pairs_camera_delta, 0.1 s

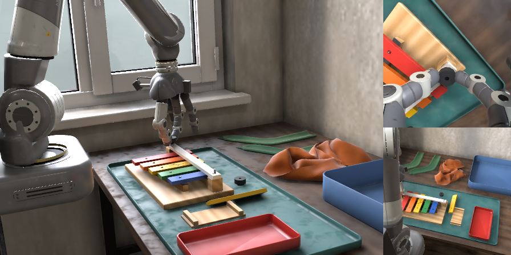R -56 21 1327, 5 97 25, 41 -25 88, 21, tips 0 -23 175, 30 94 176, 0 21 177, -30 94 176. Camera 1197, -5 -97 -25

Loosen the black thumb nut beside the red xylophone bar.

position x=+1 y=-1 z=+0 rotation rx=-1.2 ry=-22.4 rz=-6.2 grip=-15 thumb thumb_x=+0 thumb_y=+18 thumb_z=-7 index index_x=+0 index_y=+1 index_z=+0 middle middle_x=+0 middle_y=-27 middle_z=-12 ring ring_x=+0 ring_y=+0 ring_z=+0
